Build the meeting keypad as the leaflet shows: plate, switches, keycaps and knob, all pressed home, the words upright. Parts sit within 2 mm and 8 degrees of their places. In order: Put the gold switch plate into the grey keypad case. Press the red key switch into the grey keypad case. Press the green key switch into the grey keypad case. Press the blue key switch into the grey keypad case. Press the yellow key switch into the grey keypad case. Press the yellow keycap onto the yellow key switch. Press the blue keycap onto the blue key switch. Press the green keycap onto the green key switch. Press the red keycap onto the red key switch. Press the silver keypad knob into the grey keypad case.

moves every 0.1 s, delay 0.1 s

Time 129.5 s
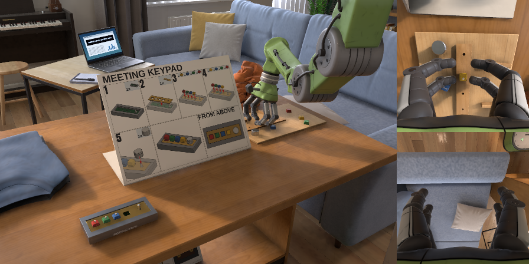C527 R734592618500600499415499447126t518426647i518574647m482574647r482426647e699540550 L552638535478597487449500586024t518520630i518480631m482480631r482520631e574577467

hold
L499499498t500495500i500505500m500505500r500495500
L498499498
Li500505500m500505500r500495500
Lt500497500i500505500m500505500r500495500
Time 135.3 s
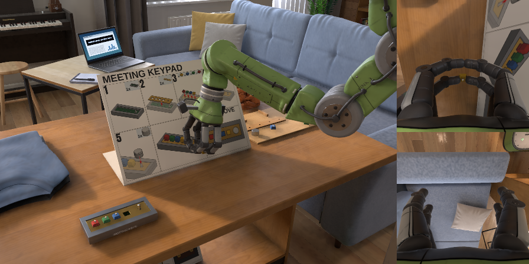C527 R734592618500600499415499447126t518426647i518574647m482574647r482426647e699540550 L497623457478597486450501586000t518508630i518496630m482489630r482513631e575578430

L464498465499501501500
L466499463
L467500461
L467502459
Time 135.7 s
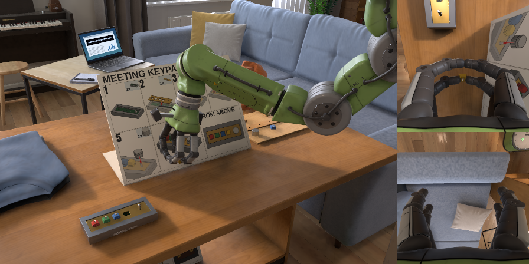C527 R734592618500600499415499447126t518426647i518574647m482574647r482426647e699540550 L483622443478596486451501587000t518508630i518496630m482489630r482513631e568578431

L467502458
L466504460
L466505462
L469506466499500501500
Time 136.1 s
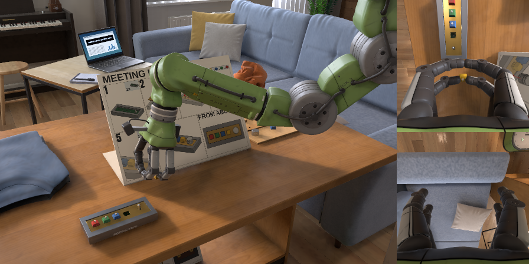C527 R734592618500600499415499447126t518426647i518574647m482574647r482426647e699540550 L469624426478596486451501587000t518508630i518496630m482489630r482513631e557577429

L471507470
L477514476
L483521481
L489521487
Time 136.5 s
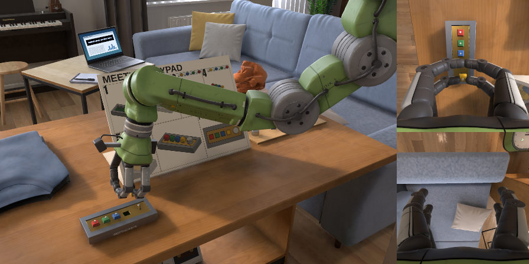C527 R734592618500600499415499447126t518426647i518574647m482574647r482426647e699540550 L459628415478596485450502587000t518508630i518496630m482489630r482513631e548576427

L493516492
L497509496
hold
hold
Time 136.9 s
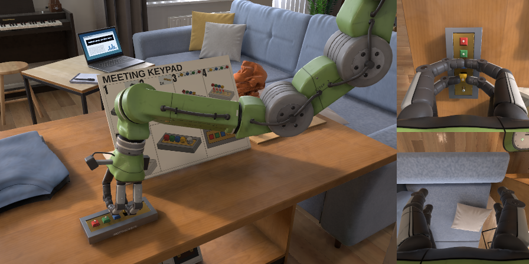C527 R734592618500600499415499447126t518426647i518574647m482574647r482426647e699540550 L456634412477596485450501587000t518508630i518496630m482489630r482513631e547577426

L500500499
hold
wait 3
L500501499
hold
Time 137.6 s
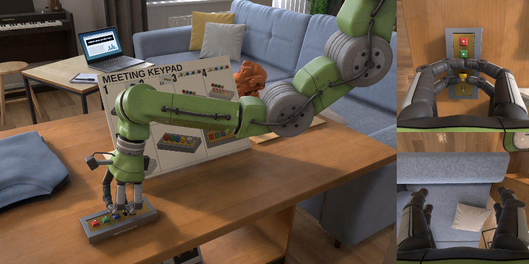C527 R734592618500600499415499447126t518426647i518574647m482574647r482426647e699540550 L456634412477596485450501587000t518508630i518496630m482489630r482513631e547577426

hold
hold
L500501500501500500500
L500502500502499499500
L500502500
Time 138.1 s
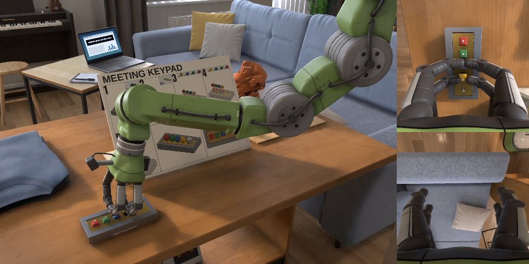C527 R734592618500600499415499447126t518426647i518574647m482574647r482426647e699540550 L456634413477596486450501587000t518508630i518496630m482489630r482513631e547577426

L499502500501499499500
hold
L499500500501500500500
hold
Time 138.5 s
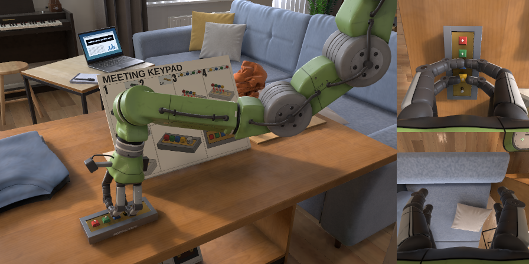C527 R734592618500600499415499447126t518426647i518574647m482574647r482426647e699540550 L456635413478597487449500586000t518508630i518496630m482489630r482513631e546577426

L500500499
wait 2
Lt500496498i500506496r500493496
Lt500494497i500509494m500509495r500490494
L500501499i500510494m500510494
L500502500
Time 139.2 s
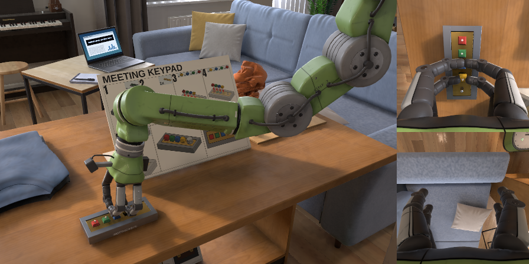C527 R734592618500600499415499447126t518426647i518574647m482574647r482426647e699540550 L456635413478597487449500586000t518507630i518496630m482489630r482513631e546577426

L500502500
L500502499
L500502499
L500502499
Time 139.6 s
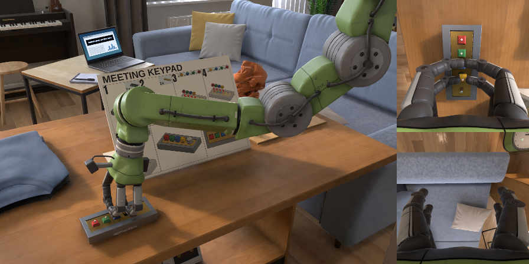C527 R734592618500600499415499447126t518426647i518574647m482574647r482426647e699540550 L456636413478597487449500586000t518507630i518496630m482489630r482513631e546577426

L500502499
L500502499
hold
L500503499
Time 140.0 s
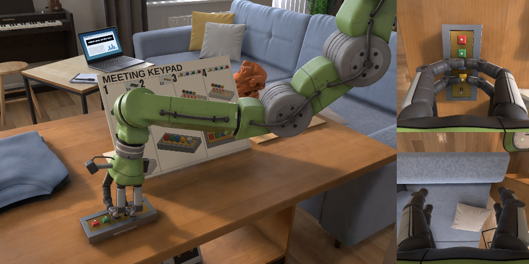C527 R734592618500600499415499447126t518426647i518574647m482574647r482426647e699540550 L456636413478597487449500586000t518507630i518496630m482488630r482513630e546577426

L501504499
L501505499r500490495
L500505498
L500505498
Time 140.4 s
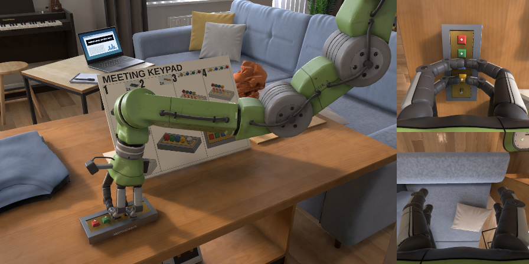C527 R734592618500600499415499447126t518426647i518574647m482574647r482426647e699540550 L456636413478597487449500586000t518507630i518496630m482488630r482512629e546577426

L501506498
L501506499
L501506499
L501507499r500492498
